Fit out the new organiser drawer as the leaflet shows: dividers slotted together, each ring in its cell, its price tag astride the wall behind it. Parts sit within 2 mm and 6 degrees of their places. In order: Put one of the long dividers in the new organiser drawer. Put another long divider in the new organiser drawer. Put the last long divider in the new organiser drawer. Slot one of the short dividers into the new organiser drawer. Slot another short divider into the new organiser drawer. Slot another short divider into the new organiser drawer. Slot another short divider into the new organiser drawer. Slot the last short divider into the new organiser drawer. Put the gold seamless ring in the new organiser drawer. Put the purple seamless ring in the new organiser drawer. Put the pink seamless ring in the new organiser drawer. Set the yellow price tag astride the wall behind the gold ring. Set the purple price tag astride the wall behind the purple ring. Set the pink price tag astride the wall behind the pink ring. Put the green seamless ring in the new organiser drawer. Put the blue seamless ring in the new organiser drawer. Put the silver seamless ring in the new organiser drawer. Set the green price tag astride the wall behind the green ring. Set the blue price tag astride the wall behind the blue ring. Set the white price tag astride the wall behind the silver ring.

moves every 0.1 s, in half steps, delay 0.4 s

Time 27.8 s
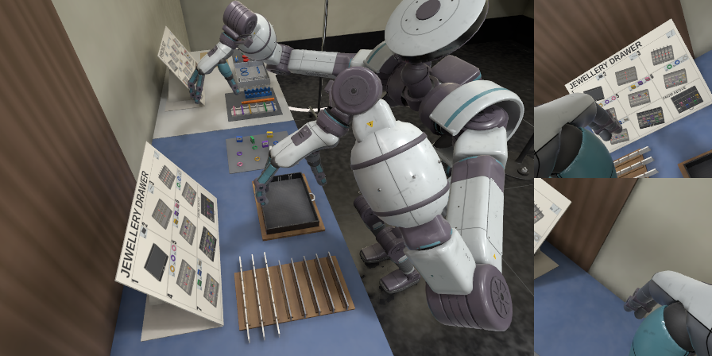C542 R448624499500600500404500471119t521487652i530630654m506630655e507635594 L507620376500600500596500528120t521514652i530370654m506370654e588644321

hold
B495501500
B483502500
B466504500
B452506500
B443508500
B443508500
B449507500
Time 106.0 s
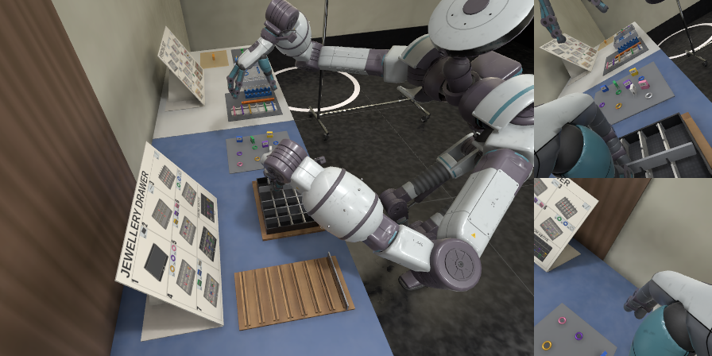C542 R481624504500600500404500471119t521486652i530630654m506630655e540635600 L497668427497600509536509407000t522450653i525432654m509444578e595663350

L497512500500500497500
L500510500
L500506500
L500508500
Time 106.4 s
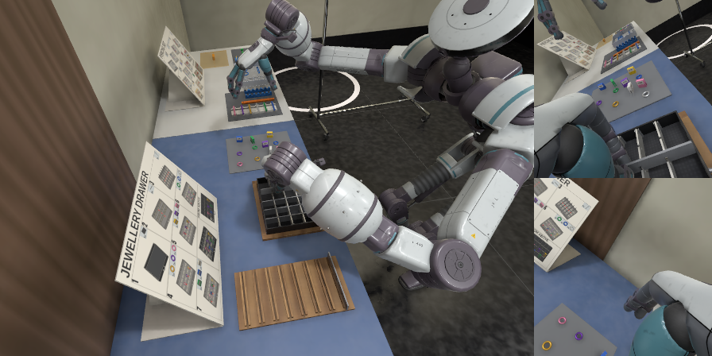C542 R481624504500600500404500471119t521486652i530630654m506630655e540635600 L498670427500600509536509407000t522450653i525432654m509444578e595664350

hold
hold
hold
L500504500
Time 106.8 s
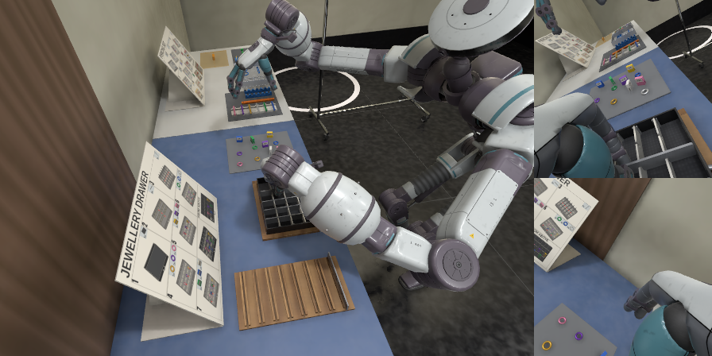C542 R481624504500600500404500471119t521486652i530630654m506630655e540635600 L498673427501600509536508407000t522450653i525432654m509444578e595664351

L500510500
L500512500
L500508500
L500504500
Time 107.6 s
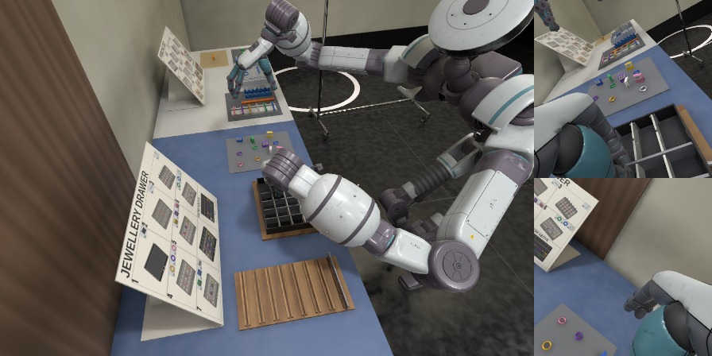C542 R481624504500600500404500471119t521487652i530630654m506630655e540635600 L498675427501600509536508407000t522450653i525433654m509444578e595666351

Lt500501500i500499500
hold
Lt500501500
Li500499500
Lt500503500i499497500
Lt500504500i499496500
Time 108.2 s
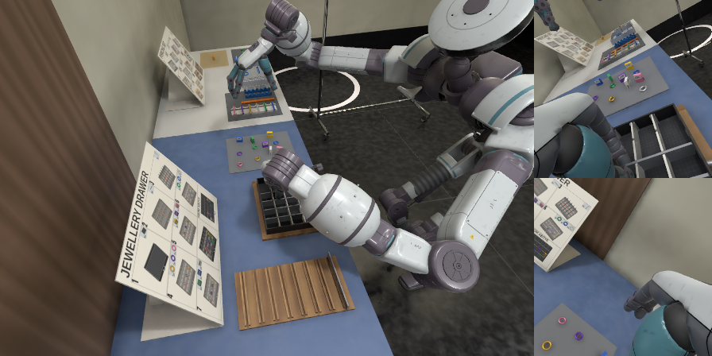C542 R481624504500600500404500471119t521487652i530630654m506630655e540635600 L498675427501600509536508407000t521452653i525431655m509444578e595666351

Li500497500m500500502
Lm500501506
L500496500t500501500i500499500m500501505
L501478496500498500500t500501500m500501509e498484493
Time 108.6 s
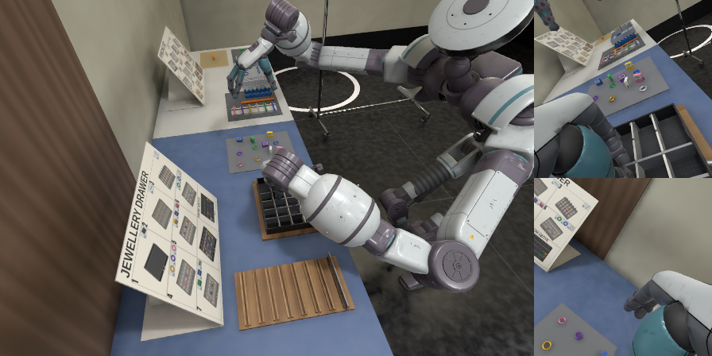C542 R481624504500600500404500471119t521486652i530630654m506630655e540635600 L498675427501600509536508407000t521454653i524429655m509444578e595666351

L504458487500494500500m500500505
L515458465500482500500m500499505
L526474445499468499500m500500503
L534490428499462499500m500500504
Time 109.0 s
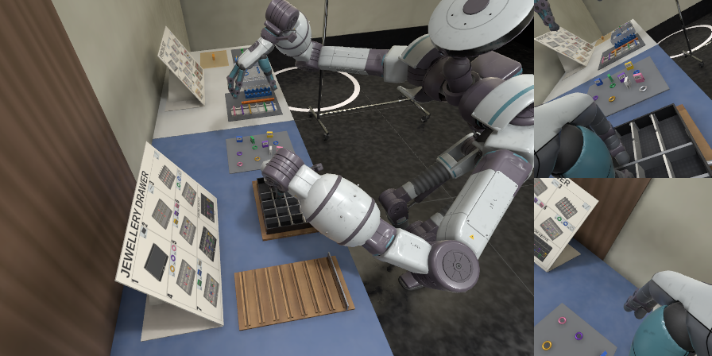C542 R481624504500600500404500471119t521486652i530630654m506630655e540635600 L498675427501600509537508407000t521457653i524427655m509446584e595666351

L534494425499460499500
L532498426499460499500
L531502431497460497500e573488450
L531500431499462499500e570484453
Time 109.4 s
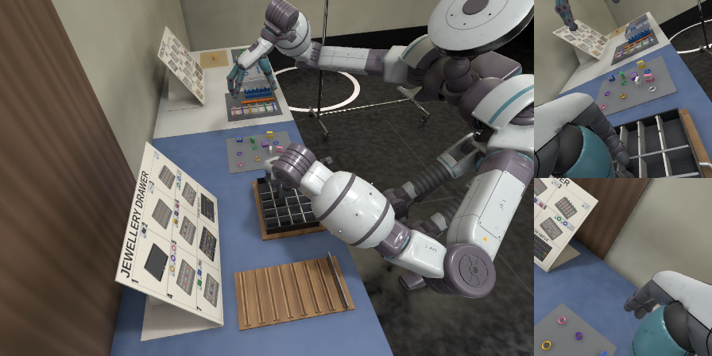C542 R481624504500600500404500471119t521486652i530630654m506630655e540635600 L501668419501600508550507414001t521457653i524426655m509446591e600662345

L531498428499462499500e569482457
L532500426499460499500
L532500426497460497500
L532502429497462497500
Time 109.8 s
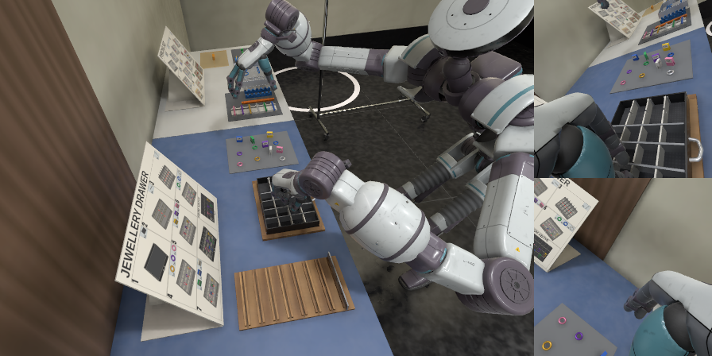C542 R481624504500600500404500471119t521487652i530630654m506630655e540635600 L508668405500600507572505431001t521457653i524426655m509446593e614661335

L531500431497462497500
L529500429499460499500
L531500428497460500500
L531500428496462499500
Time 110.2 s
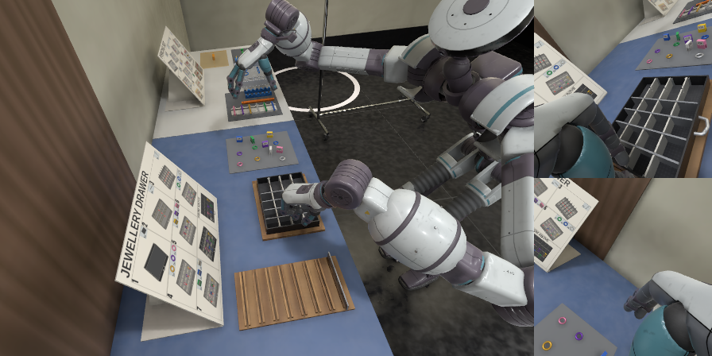C542 R481624504500600500404500471119t521486652i530630654m506630655e540635600 L515667390499600506588504453001t521457653i524426655m509446593e629658327

L532502429497462497500
L531500428497460497500e554472482
L531500428497460497500
L531500428496462499500
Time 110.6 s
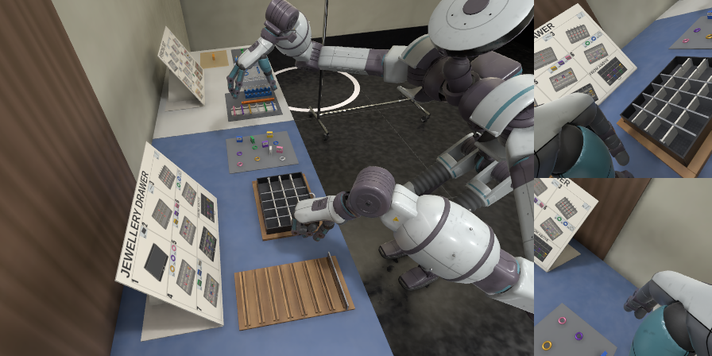C542 R481624504500600500404500471119t521487652i530630654m506630655e540635600 L521668376498600504598503479001t521457653i524426655m509446593e642655322

L531500431496462499500
L530500435497464497500
L527500441499466499500
L521502454499474499500
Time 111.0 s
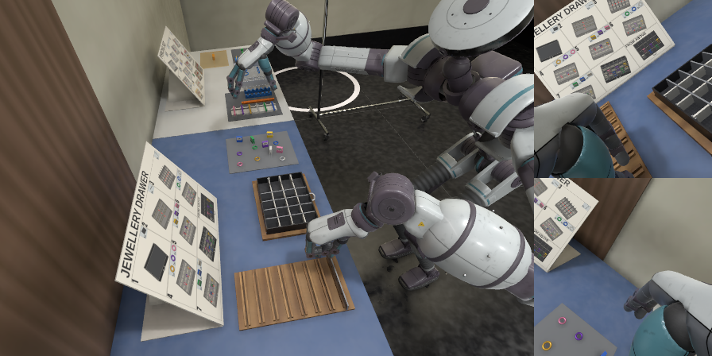C542 R481624504500600500404500471119t521486652i530630654m506630655e540635600 L527667361499600502600501507001t521457653i524426655m509446593e653650318

L516500468497482500500
L506498484
L503500494499496499500
hold
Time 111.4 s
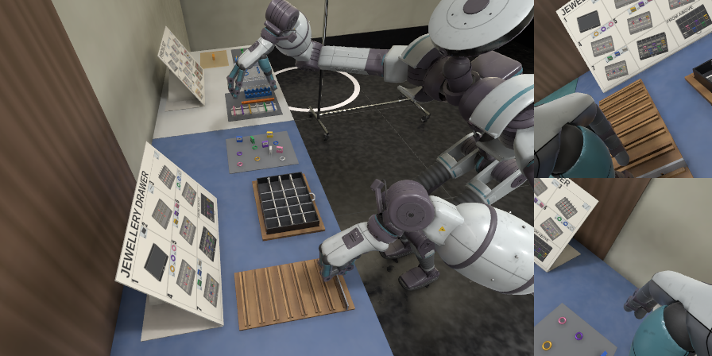C542 R481624504500600500404500471119t521487652i530630654m506630655e540635600 L534668348499600501595500531001t521457653i524426655m509446593e662646316

hold
hold
L499512501500502500500
L499524501
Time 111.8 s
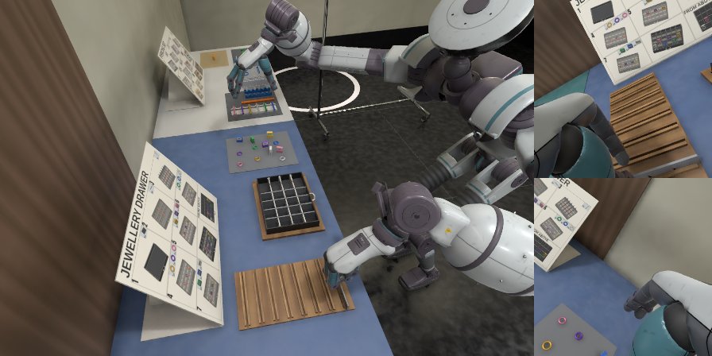C542 R481624504500600500404500471119t521486652i530630654m506630655e540635600 L535668345500600500593500537001t521457653i524426655m509446593e664645316

L500532500
L500528500
L501524501
L500518500
hold
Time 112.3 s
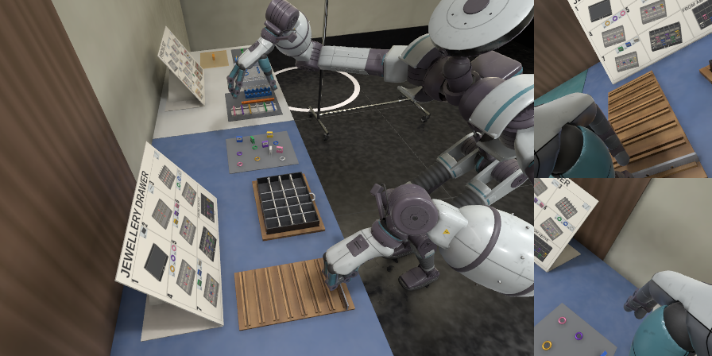C542 R481624504500600500404500471119t521486652i530630654m506630655e540635600 L535670346500600500593500536001t521457653i524426655m509446593e664646316

hold
L500500500
hold
hold
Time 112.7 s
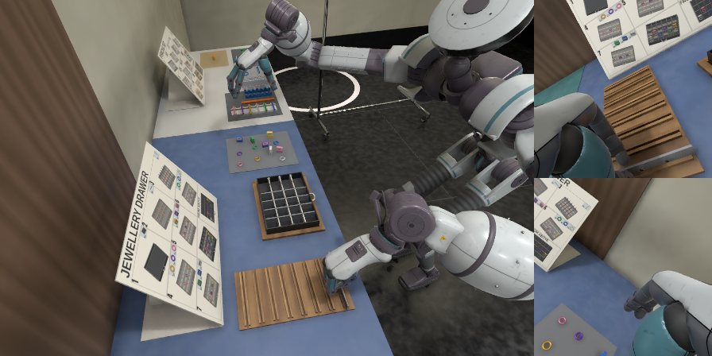C542 R481624504500600500404500471119t521486652i530630654m506630655e540635600 L535675346500600500593500536001t521457653i524426655m509446593e665647316

Lt500498500i500502500
Lt500496500i500504500
hold
Lt500497500i500504500
Lt500497500i500504500
Lt500497500i500504500
Lt500501500i500501500
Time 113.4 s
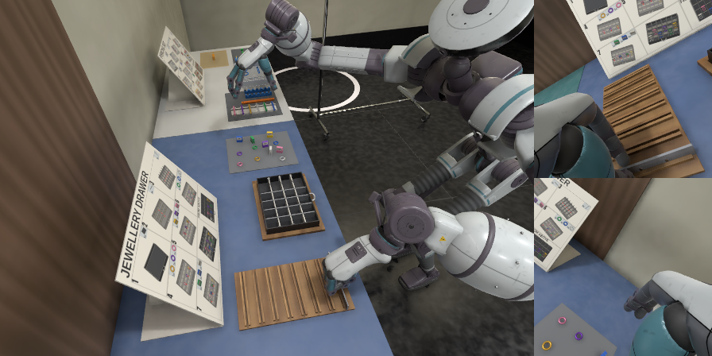C542 R481624504500600500404500471119t521486652i530630654m506630655e540635600 L535675346500600500593500536000t521455653i524429655m509446593e665647316

Lt501496498i501505498m500500499
Lt501492497i501509496m500501496
Lt501489496i502510496
L500488500m500500496
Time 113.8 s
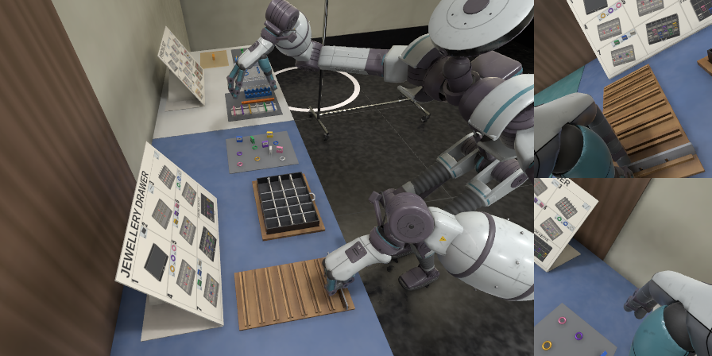C542 R481624504500600500404500471119t521486652i530630654m506630655e540635600 L535675346500600500593500536000t521453653i524432655m509446593e665647316

L501466501t501490497m500500496e494486497
L496446510500504500500m500500496
L490440526500514500500m500500496
L480452549501524501500
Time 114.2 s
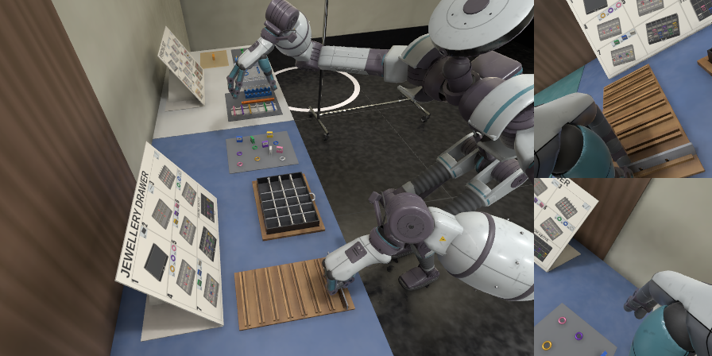C542 R481624504500600500404500471119t521486652i530630654m506630655e540635600 L535675346500600500593500536000t521452652i525434654m509446589e665647316

L472474566501534501500m500500496
L467492578500538503500
L465500582500540503500
L466500585501542501500m500499498e448520512
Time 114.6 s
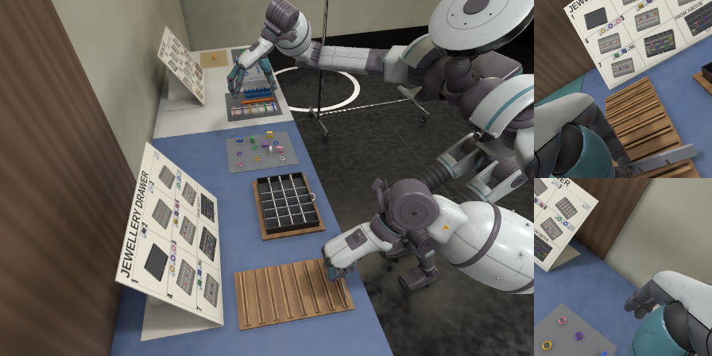C542 R481624504500600500404500471119t521486652i530630654m506630655e540635600 L534665349500600500595500530000t521451652i525434654m509446584e662645316

L466500585503542503500
L466498585503542503500
L467500584503540503500
L465498582503540503500
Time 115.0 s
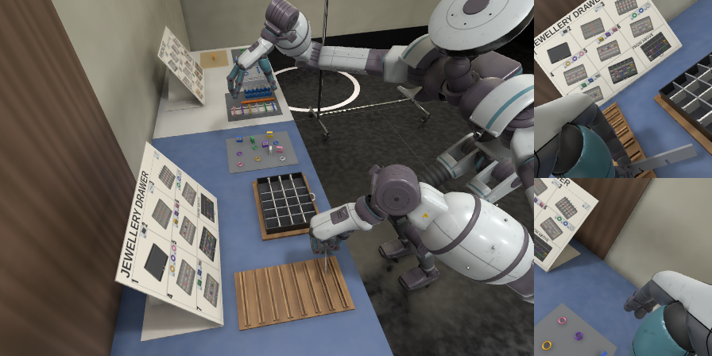C542 R481624504500600500404500471119t521486652i530630654m506630655e540635600 L527663364498600500600502504000t521451652i525434654m509446581e652649318

L465500582503540503500
L465500582501542501500
L465502582501542501500e429512533
L465500582502542504500e431510534
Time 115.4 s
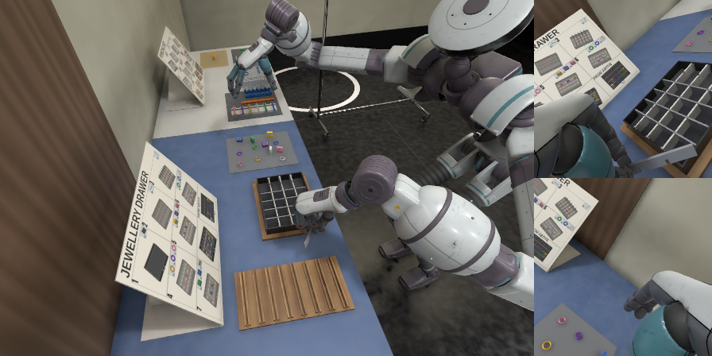C542 R481624504500600500404500471119t521486652i530630654m506630655e540635600 L520663381497600502597503475000t521451652i525434654m509445579e640653322

L465500582502540504500e432512538
L465500582503540503500e427514544
L465500582501540501500e426510549
L467502584501542501500e426510551
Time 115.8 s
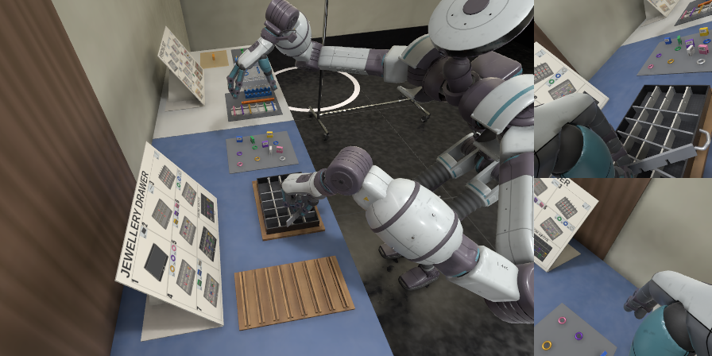C542 R481624504500600500404500471119t521486652i530630654m506630655e540635600 L512663398497600504586505448000t521451652i525434654m509445579e625657328

L466498585502542504500e425506556
L466500585503540503500e426506560
L465502582503540503500e426502563
L470508568501534501500
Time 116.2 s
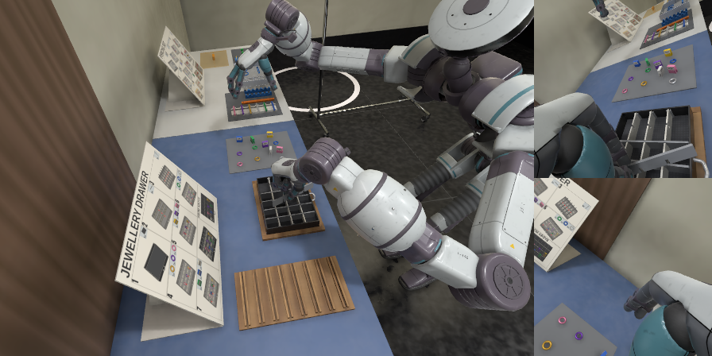C542 R481624504500600500404500471119t521487652i530630654m506630655e540635600 L505663415496600505567506426000t521451652i525434654m509445579e611659336

L481518548500524503500
L488518525
L498510509501504501500t502490497m500499499
hold
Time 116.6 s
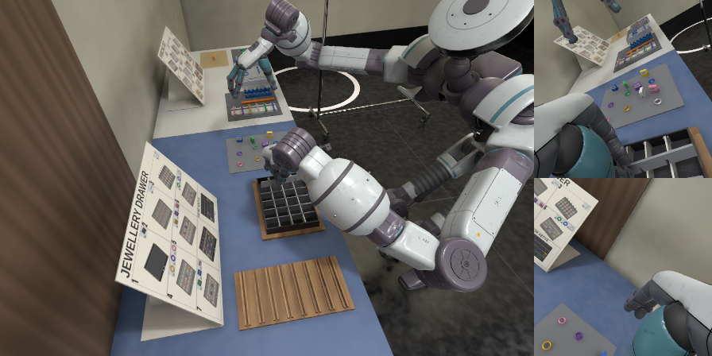C542 R481624504500600500404500471119t521486652i530630654m506630655e540635600 L498663431496600508543509410000t521451652i525434654m509445579e595660348

L501500499500500500500
hold
hold
L500504500
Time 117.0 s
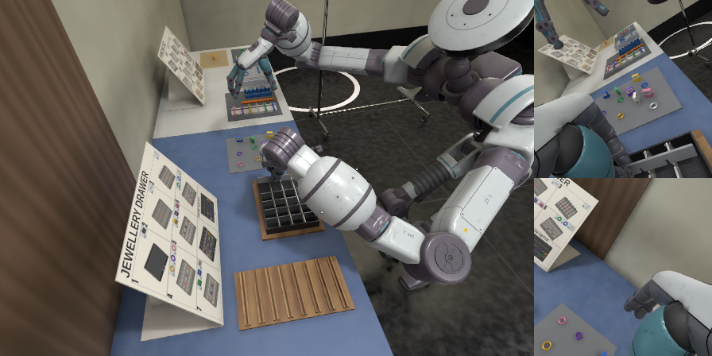C542 R481624504500600500404500471119t521486652i530630654m506630655e540635600 L496666436496600509536509407000t521451652i525433654m509444579e590661353

L501508501501498501500
L501510501
L500510500
L501508501
L504508501
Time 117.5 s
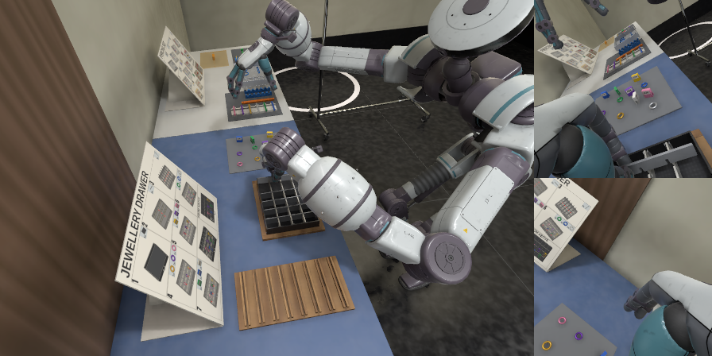C542 R481624504500600500404500471119t521486652i530630654m506630655e540635600 L496666436496600508536509407000t522451652i525433654m509444578e590661353

L504508501500500497500
L500510500500500494500
L497514500501500493500
L497516500
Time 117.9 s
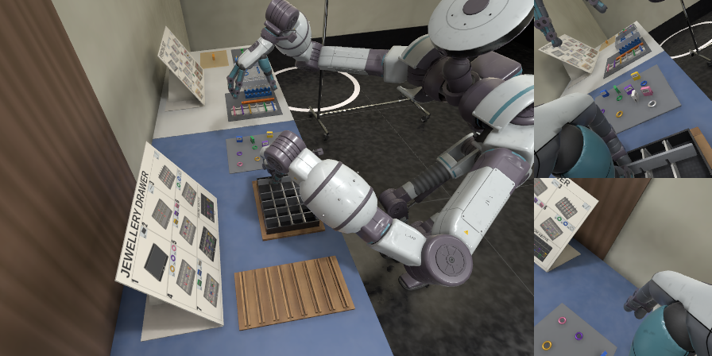C542 R481624504500600500404500471119t521486652i530630654m506630655e540635600 L496668436496600509537510408000t522451652i525433654m509444578e591663353

L499514499500500497500
L499510499
L500508500
L500508500
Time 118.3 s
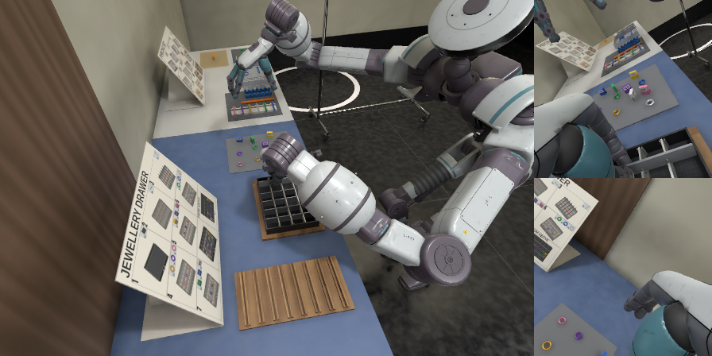C542 R481624504500600500404500471119t521486652i530630654m506630655e540635600 L497671436499600509537509408000t522451652i525433654m509444578e591664353

hold
hold
hold
L500506500
